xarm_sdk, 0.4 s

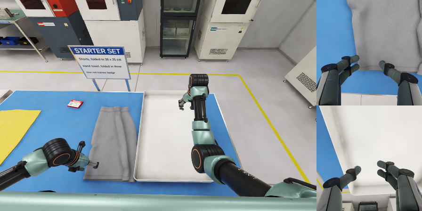R 583 -168 131, 15 0 -99, 0 100 0, 37, tips 0 -28 146, 12 26 147, -12 26 147. L 253 351 58, 0 0 -100, 1 -100 0, 45, tips 0 31 145, 12 -31 146, -12 -31 146. Base. Head 1 51. Camera 128 3 714, 62 1 -78, 2 -100 0
right.set_servo_cartesian([582.8, -167.8, 130.8, 179.8, 8.4, 179.8])
right.set_gripper_position(246)
right.move_thumb(0.0, -27.5, 145.6)
right.move_index(11.5, 26.0, 146.6)
right.move_middle(-11.5, 26.2, 146.7)
left.set_servo_cartesian([252.8, 351.3, 58.5, 179.9, -0.1, 0.8])
left.set_gripper_position(304)
left.move_thumb(0.0, 31.4, 145.1)
left.move_index(11.5, -30.9, 146.2)
left.move_middle(-11.5, -30.6, 146.3)
base.move(0.0, 0.0, 0.0)
head.move(1.1, 51.4)

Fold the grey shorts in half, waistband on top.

right.set_servo_cartesian([582.5, -168.1, 131.0, 179.8, 8.4, 179.8])
right.set_gripper_position(247)
right.move_thumb(0.0, -27.4, 145.7)
right.move_index(11.5, 26.1, 146.5)
right.move_middle(-11.5, 26.3, 146.6)
left.set_servo_cartesian([248.3, 351.3, 57.9, 179.7, 0.0, 0.4])
left.set_gripper_position(305)
left.move_thumb(0.0, 30.9, 145.1)
left.move_index(11.5, -30.3, 146.2)
left.move_middle(-11.5, -30.2, 146.3)
